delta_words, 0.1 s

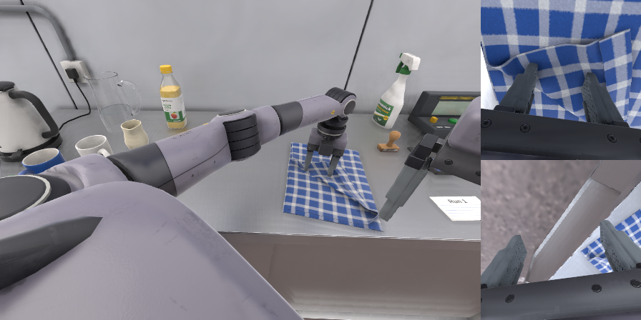R 203 180 110, 0 100 0, -68 0 73, 94. L 239 405 480, 0 100 -1, 93 0 -37, 58. Head 47 38. Camera 421, 0 61 79, 100 0 0

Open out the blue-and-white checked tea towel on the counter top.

R right 0 L right 11 down 3 near 2 ccw 10 open 1
